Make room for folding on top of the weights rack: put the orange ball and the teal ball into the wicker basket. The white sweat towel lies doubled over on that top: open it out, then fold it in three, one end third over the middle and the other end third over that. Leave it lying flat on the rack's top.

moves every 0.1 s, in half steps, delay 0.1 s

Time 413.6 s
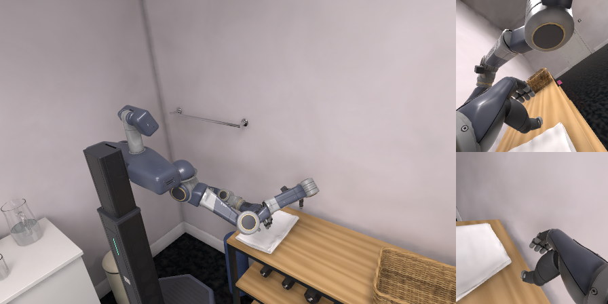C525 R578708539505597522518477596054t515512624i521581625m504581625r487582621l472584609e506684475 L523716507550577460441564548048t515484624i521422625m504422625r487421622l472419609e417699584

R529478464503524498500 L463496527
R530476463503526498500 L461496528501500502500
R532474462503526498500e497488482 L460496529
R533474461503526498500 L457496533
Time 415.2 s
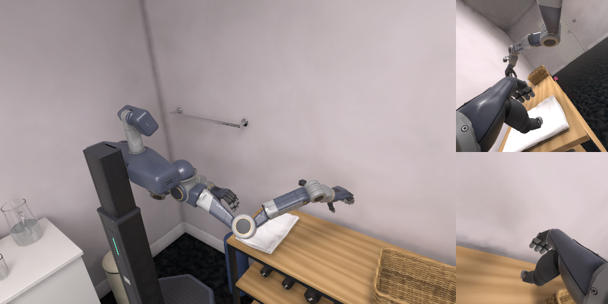C525 R611691501532593517582464544054t515512624i521581625m504581625r487582621l472584609e503678464 L486711538546580462438559551048t515484624i521422625m504422625r487421622l472419609e381716601

R528492450499532491500e497496492 L455484543505502506500
R525492450499534491500 L453482541505502506500
R525490450500534490500 L455480540504502505500e475496516
R524492451500534490500 L456476542504502505500
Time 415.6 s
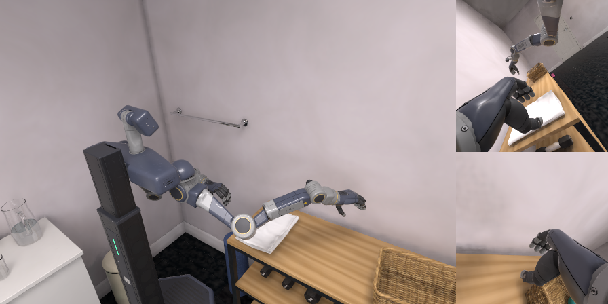C525 R619689488542591507589458519054t515512624i521581625m504581625r487582621l472584609e503677463 L474707548542584465436555554048t515484624i521422625m504422625r487421622l472419609e374717603

R522492452499532491500 L459474542505502506500
R522492452499532491500 L461472541505502506500
R524490451499530491500 L461472541505502504500
R520492453500530493500 L461474541504500505500
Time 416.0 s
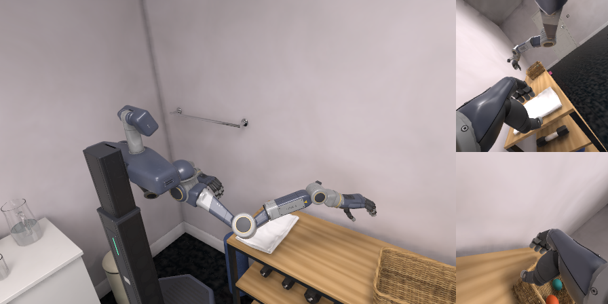C525 R625688477547588495588453498054t515512624i521581625m504581625r487582621l472584609e504676464 L466701557538586467435551556048t515484624i521422625m504422625r487421622l472419609e369715606

R518492453500530493500 L461474538504500505500
R516494454499528491500 L464472536504502505500
R514496458499526491500e512486513 L467474533504502505500
R513496461500526493500 L471476531e490480527
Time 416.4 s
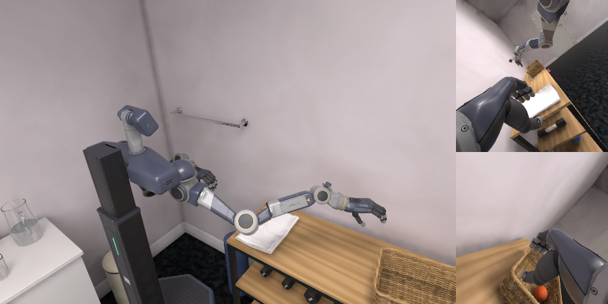C525 R629687468550586486584448482054t515512624i521581625m504581625r487582621l472584609e506674467 L459696565536588469433547558048t515484624i521422625m504422625r487421622l472419609e366712610

R512496462500524493500 L470476530502502503500
R510498463499522496500 L471476528504502505500
R510496466499522496500 L473476524
R509498469498520494500 L475480523502500503500
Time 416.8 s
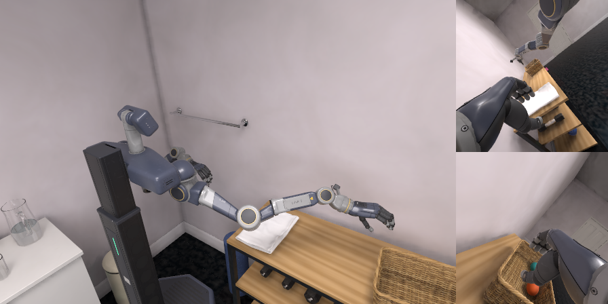C525 R633686458550583476576445466054t515512624i521581625m504581625r487582621l472584609e510671471 L452691572533590470433544559048t515484624i521422625m504422625r487421622l472419609e364709616

R507498473499516496500 L478484521
R503496483500510497500 L487490512503500500500
hold
hold
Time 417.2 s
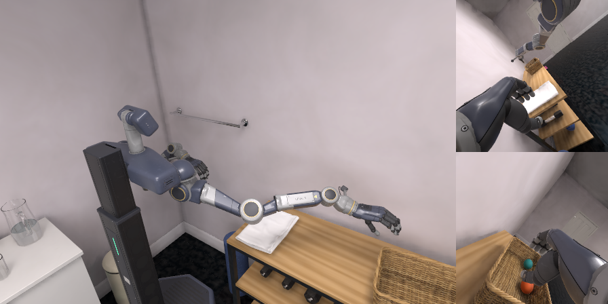C525 R635686455550582472572443460054t515512624i521581625m504581625r487582621l472584609e511668474 L449689575532590472432543560048t515484624i521422625m504422625r487421622l472419609e363707617

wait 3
L497500500
R497498500
L499500498
hold
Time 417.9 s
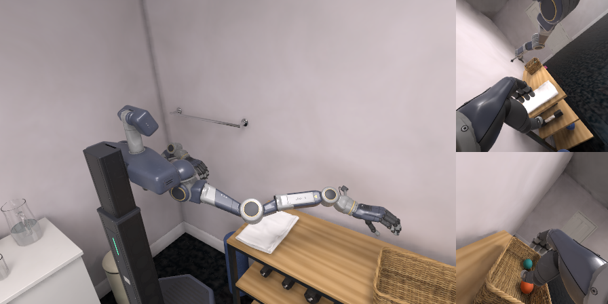C525 R635687454550582472572443460054t515512624i521581625m504581625r487582621l472584609e511668474 L450689574532591472432543560048t515484624i521422625m504422625r487421622l472419609e363707617

L497500500
R496498501
R496506501e500506500 L497508500e501508502
R496522498e501520502 L497522500e501522502
R496536498e502536503 L497538500e502538499
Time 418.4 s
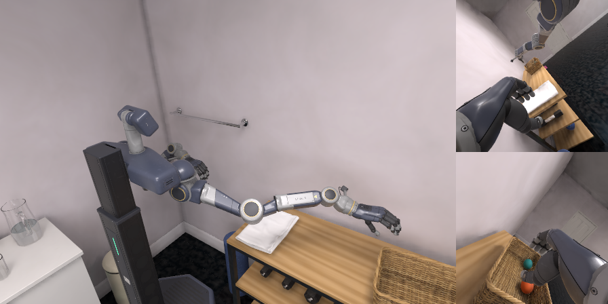C525 R634689454550582472572443460054t515512624i521581625m504581625r487582621l472584609e511671474 L449691574532591472432542560048t515484624i521422625m504422625r487421622l472419609e363710617

R497546500e501544504 L498548501e498546494
R498548501e501544504 L498550501e497546492
R496540501e501540502 L497542500e499542498
R496536501e501538502 L496538501500500500500e501538502
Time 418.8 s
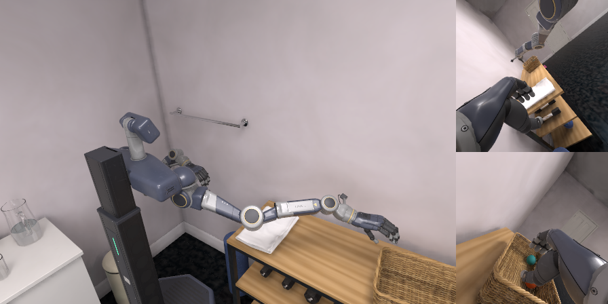C525 R635700455550582472572443460054t515512624i521581625m504581625r487582621l472584609e511680474 L450702574532590472432543560048t515484624i521422625m504422625r487421622l472419609e363720616

R497536500e502538503 L496538501e501538502
R497536500e502538503 L497538500e501540502
R497530500e501536502 L499534498e505536506
R497518500e503528500 L497522500e508526511
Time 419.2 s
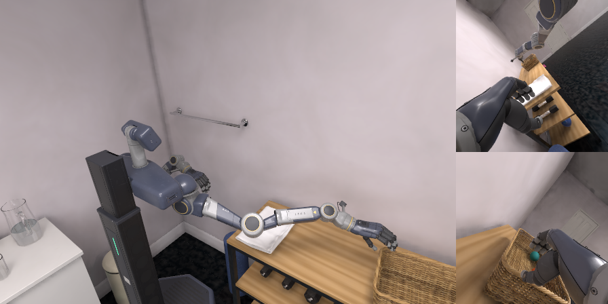C525 R635708454550582472572443460054t515512624i521581625m504581625r487582621l472584609e511689474 L450710574532591472432542560048t515484624i521422625m504422625r487421622l472419609e363728616

hold
hold
hold
hold
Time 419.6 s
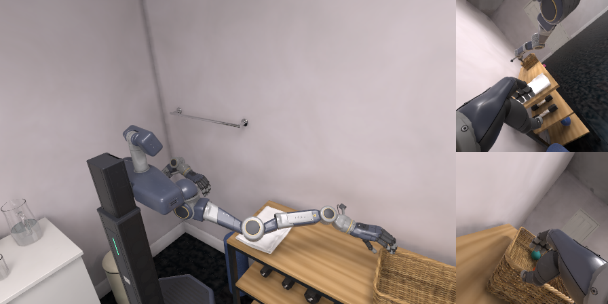C525 R635709454550582472572443460054t515512624i521581625m504581625r487582621l472584609e511690474 L449711575532591472432542560048t515484624i521422625m504422625r487421622l472419609e363730617

hold
R497506502
R497512502t500502500i500499500l500499500
R497518500t500501500
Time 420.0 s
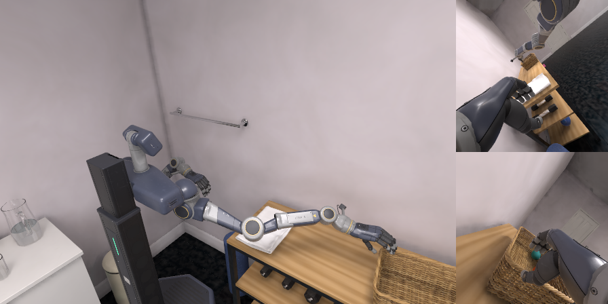C525 R635710455550582472572443460054t515512624i521581625m504581625r487582621l472584609e511691474 L449711575532591472432542560048t515484624i521422625m504422625r487421622l472419609e363730617

R499524498t500501500r500499500
R498530501m500499500
R497532502m501500500r500499500l500499500
R497530500t500505499i500497500m500499500r500499500
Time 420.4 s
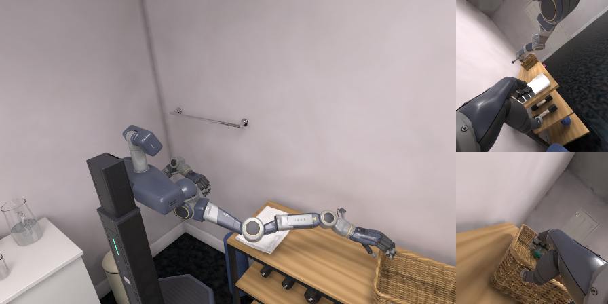C525 R635716455550582472572443460052t515513624i521580625m504581625r488581621l472583609e511693475 L449711575532591472432542560048t515484624i521422625m504422625r487421622l472419609e363730617

R497526500t500501500i500500501m500500501
R497518500i500500501m500499500
R497510500m500499500
R497502500497502500500
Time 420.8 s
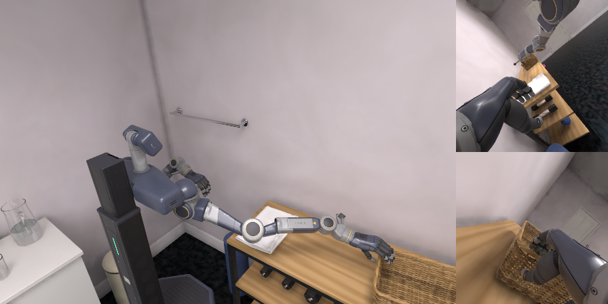C525 R635722455550582472572443460050t515514624i521580626m504580625r488580621l472582609e511695476 L449711574532591472432542560048t515484624i521422625m504422625r487421622l472419609e363730617

Ri500500499
R496496501500500500500
Rt500504500i500495500m500496500r500496500l500497500
Rt500511500i500489500m500489500r500489500l500489500
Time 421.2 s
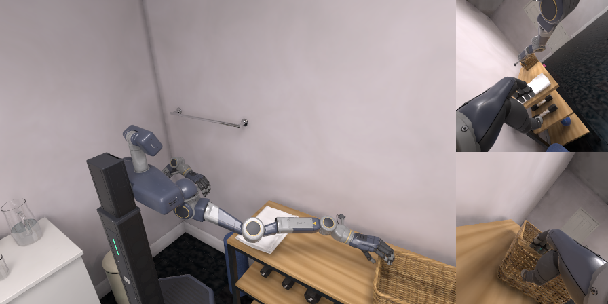C525 R635722455549582471572443460050t515514624i521579625m504579625r488580621l472582609e511695476 L449711575532591472432542560048t515484624i521422625m504422625r487421622l472419609e363730617

R497498500t501508499i500496500m500498500r500494500l500495500
Rt500501500i500498500m500498500r500498500l500499500
Rt500501500i500499500m500499500r500497500l500497500
Rt501511498i500492499m500495499
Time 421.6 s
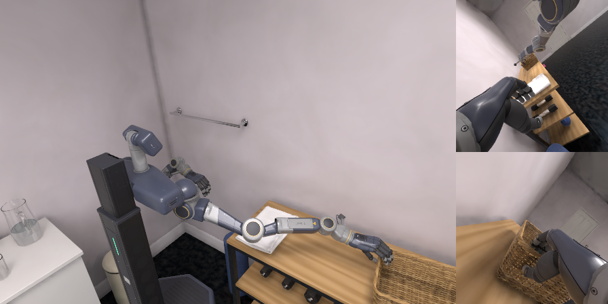C525 R635722455549582471572443460037t515522624i521573625m504574625r488573621l472576609e511695477 L449711575532591472432542560048t515484624i521422625m504422625r487421622l472419609e363730617

Rt500502500i500497500m500497500r500497500l500498500
Rt500505499i500497499r500496500l500495500
Rr500496500l500496500
Rt500505499i500498500m500498500r500496500l500495500
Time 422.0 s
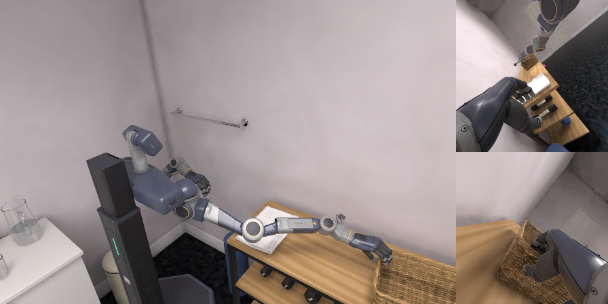C525 R635722455549582471572443460028t515526624i521567625m504570625r488568621l472570610e511695477 L449711575532591472432542560048t515484624i521422625m504422625r487421622l472419609e363730617

hold
Rt500505499i500498500
Rm500499500r500498500l500499500
Rt500506500i500498500m500499500l500499500
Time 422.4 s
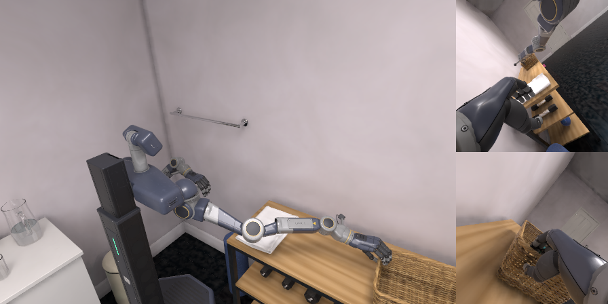C525 R635722455549582471572443460025t515527624i521566625m504568625r488565621l472566610e511695477 L449711575532591472432542560048t515484624i521422625m504422625r487421622l472419609e363730617

hold
Rt500506499m500498500r500499500l500498500
Rt500506499i500498500m500497500r500498500l500497500
Rt500506499i500497500r500497500
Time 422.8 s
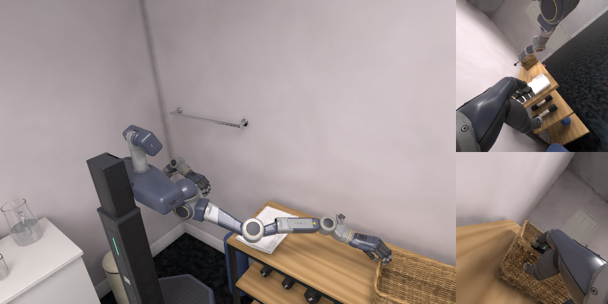C525 R635722455549582471572443460021t516529624i521564625m504566625r488562621l473564610e511695477 L449711575532591472432542560048t515484624i521422625m504422625r487421622l472419609e363730617

Rt500506499
Rt500506499i500498500m500498500r500498500l500498500
Rt500506499i500498500r500498500
Rt500506498m500498499l500498500
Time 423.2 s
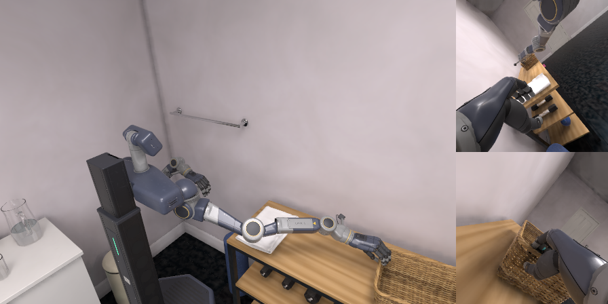C525 R635722455549582471572443460017t516531624i521561625m504564625r488560621l473562610e511695477 L449711575532591472432542560048t515484624i521422625m504422625r487421622l472419609e363730617

Rt499507498i500498499m500498499r500498500l500498500
Rm500498500
hold
hold
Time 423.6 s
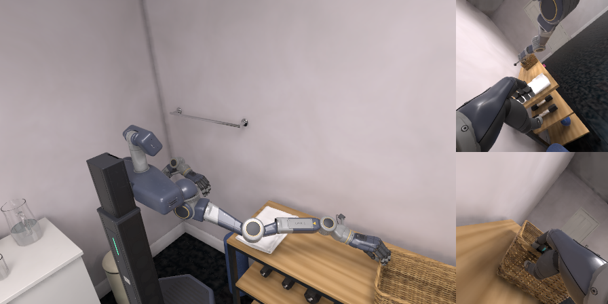C525 R635722455549582471572443460012t516533623i521559624m504561625r488558621l473560610e511695477 L449711575532591472432542560048t515484624i521422625m504422625r487421622l472419609e363730617

hold
Rt500505499
hold
hold
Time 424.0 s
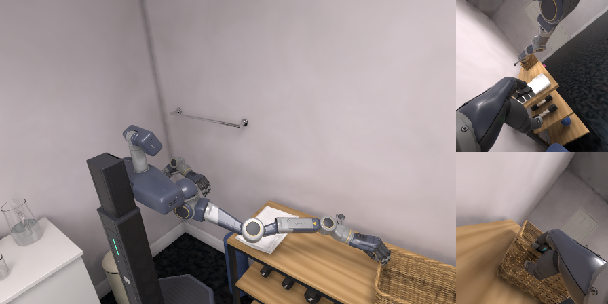C525 R635722455549582471572443460011t516534624i521559624m504561625r488558621l473560610e511695477 L449711575532591472432542560048t515484624i521422625m504422625r487421622l472419609e363730617

R496496505t500506498i500499500r500499500l500499499
R494496512t500508498i500498500m500499499
R492496523500502500500t500508498i500497500
R491496531t500507498i500496499m500498499r500498499
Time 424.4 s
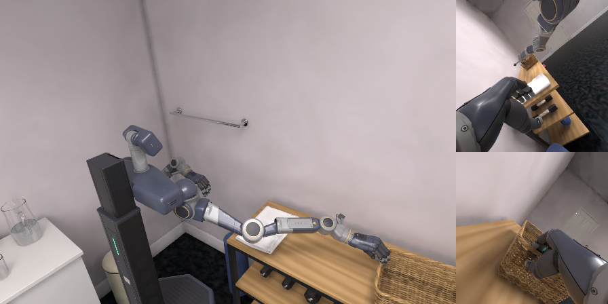C525 R634722456549582471572443460008t516536623i521559624m504561624r488557622l472561609e511696476 L450711574532591472432542560048t515484624i521422625m504422625r487421622l472419609e363730617

R488496538499504498500t501508498i499495499m500498500
R487498537t501509497i499494498m500498500 L498498501
R485498538t501511497i500493498m500498500
R484498536t501512496i500492497
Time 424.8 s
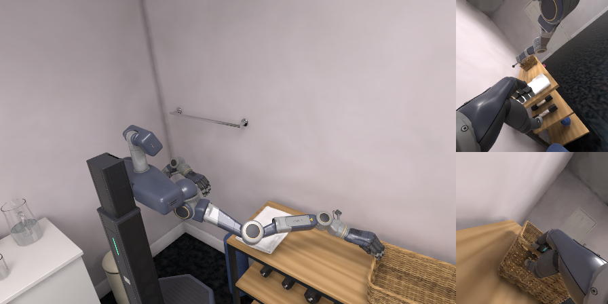C525 R632722463549582470571443459007t516537623i520558625m504559624r487557621l472561609e510699477 L450711575532591472432542560048t515484624i521422625m504422625r487421622l472419609e364730618

R483498537t501513496i500491497m500498499 L497500500
R483498537t501514495i499490497m500497499r500498499
R479498535t501515494i499489496
R477498534500498500500t501516494i499488496e491512491
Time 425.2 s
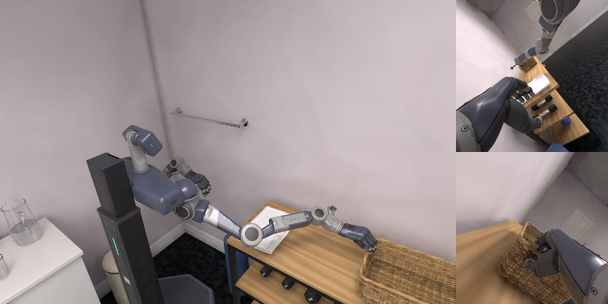C525 R629722472549582470571443458005t516538623i521558625m504558624r487557621l472561609e508703477 L450711575532591472432542560048t515484624i521422625m504422625r487421622l472419609e364730617

R476500532500496500500t502517494m500497499
R477500529t502518493i500487495
R475498530499496498500t502519492i500485494m501496498r501497499l501498500
R472498530499494498500
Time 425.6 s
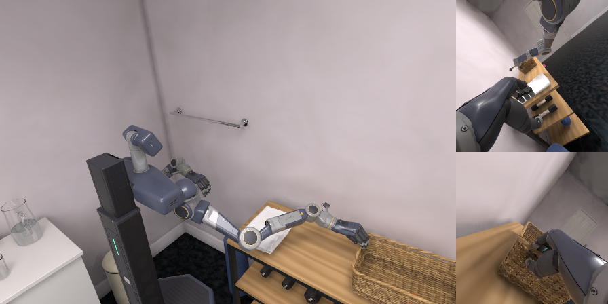C525 R624722478549582471572443460005t516538623i521559625m504558624r487557621l472560609e506706475 L450711574532591472432542560048t515484624i521422625m504422625r487421622l472419609e364730618

R470498527500494500500t502521491i499484494m500495498
R470498527500494500500t502522490
R469498525499492498500
R466498525499492498500t502524489i499483493m501495498l501498499
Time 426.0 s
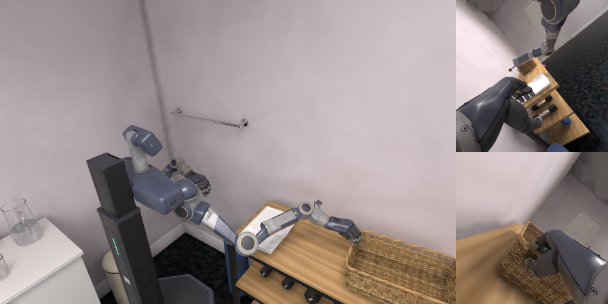C525 R618722484550582474574443463004t516539623i521558625m504557624r488556621l472560609e502711472 L450711575532591472432542560048t515484624i521422625m504422625r487421622l472419609e364730618

R466498522499492498500t502525489i499482493m501494498
R466498522499492498500e479516485
R466498522499490498500
R466498522499490498500
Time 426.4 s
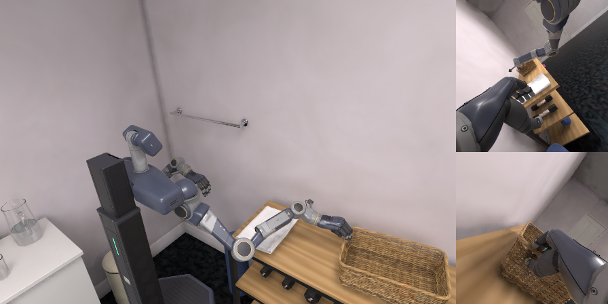C525 R611722489552582477576443468004t516539623i522558625m504557624r488556621l473560609e498715469 L450711575532591472432542560048t515484624i521422625m504422625r487421622l472419609e364730617

R464496519499490498500
R462496520499490498500
R462496515499488498500i497481492l500499500
R461496514499488498500e473516483
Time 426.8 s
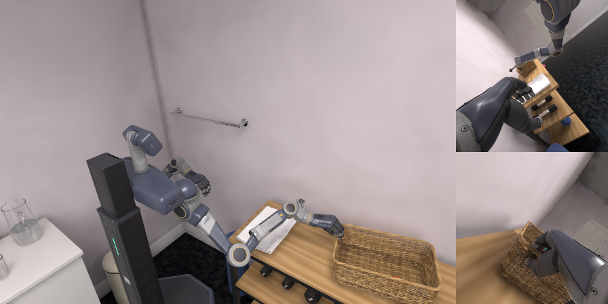C525 R604722494553583482578444474004t517539623i522558625m504557624r488556621l473560609e492719466 L450711575532591472432542560048t515484624i521422625m504422625r487421622l472419609e364730617

R461496511499488498500
R461496511500488497500
R461496511500488497500
R463496510499488498500
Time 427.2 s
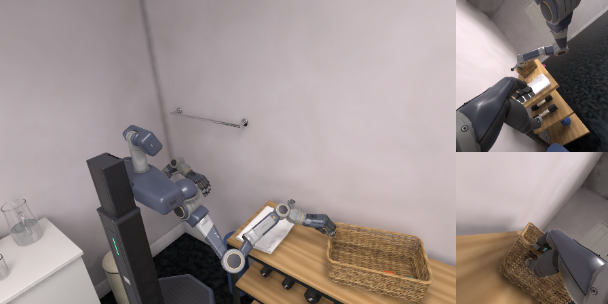C525 R595722497555583488581444482004t515539623i518558625m504557625r488556621l472559609e486723463 L450711574532591472432542560048t515484624i521422625m504422625r487421622l472419609e364730617

R461496508499488498500e469512485
R460496507500488497500
R460496507500488497500
R462496505500488497500
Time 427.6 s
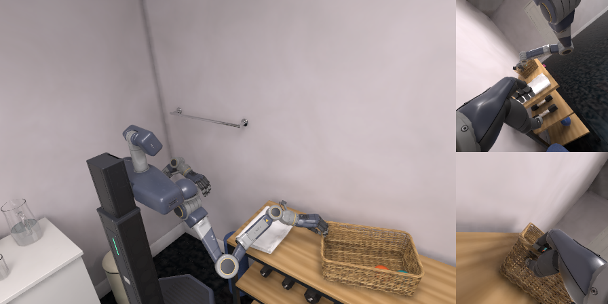C525 R587722498556583492582444490004t515539623i518558625m504556624r488556621l472559609e479726460 L450711575532591472432542560048t515484624i521422625m504422625r487421622l472419609e364730617

R465496506500488497500
R469498505499490498500
R477496502499492498500e477518506
R484496502
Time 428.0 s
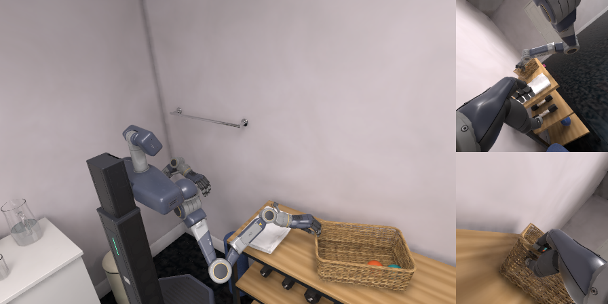C525 R581722499556583496583444496003t515539623i518558625m504556624r488556621l473559609e473728459 L450711575532591472432542560048t515484624i521422625m504422625r487421622l472419609e364730617

R490496500500498497500
Rt504525489i501480492m500494497r500499500
hold
R497496500
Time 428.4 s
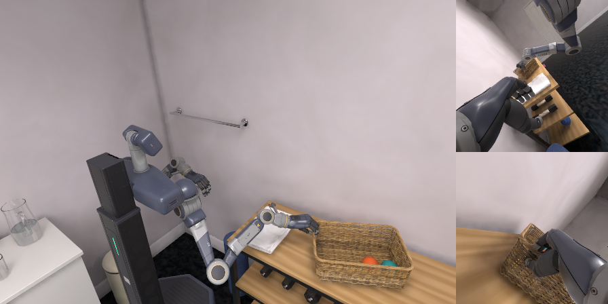C525 R580722500556583497583444497003t515539623i516558625m504556624r488556621l473559609e472729459 L450711575532591472432542560048t515484624i521422625m504422625r487421622l472419609e364730617

Ri504480491
hold
hold
R498496501t501525488i499481492m500495497
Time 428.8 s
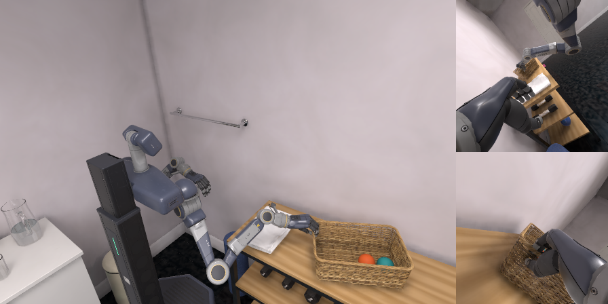C525 R580722499556583497583444497003t517539623i521558625m504556624r488555621l473559609e472729459 L450711574532591472432542560048t515484624i521422625m504422625r487421622l472419609e364730617

hold
hold
Ri503480491
hold
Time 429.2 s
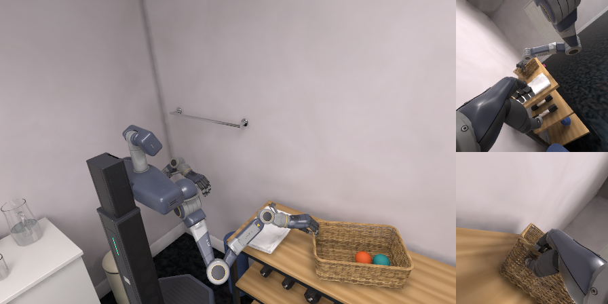C525 R580722500556583497583444497003t517539623i521558625m504556624r488555621l473559609e472729459 L450711575532591472432542560048t515484624i521422625m504422625r487421622l472419609e364730617

R496496501e493508507
R491496504499496496500t494526488i492486494m501498499r500498499e488514511
R486496505499492496500e483516510
R480496502498490497500i493484493e476516508
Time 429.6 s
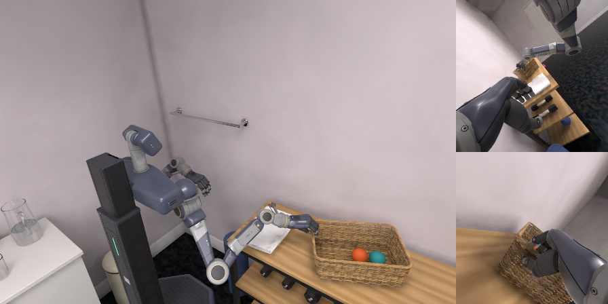C525 R579722500556583499583444498003t519539623i524559625m504556624r488555621l473559609e471731461 L450712575532591472432542560048t515484624i521422625m504422625r487421622l472419609e364730617

R476496500498488497500t497524489i496481492m500495498e472516506
R472496503500486497500
R472494503500486497500i498480491e469520512
R471494501500486497500e471530531
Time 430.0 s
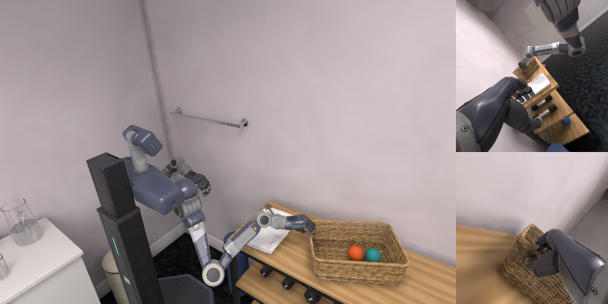C525 R575722500556583503583444505003t516539623i518559625m504556624r488555621l473559609e465734462 L450711575532591472432542560048t515484624i521422625m504422625r487421622l472419609e364730617

R470494502500488497500e471532538
R470494502499488496500e472530540
R470496502498488497500e475526540
R471496501499490498500i501479491e475522538
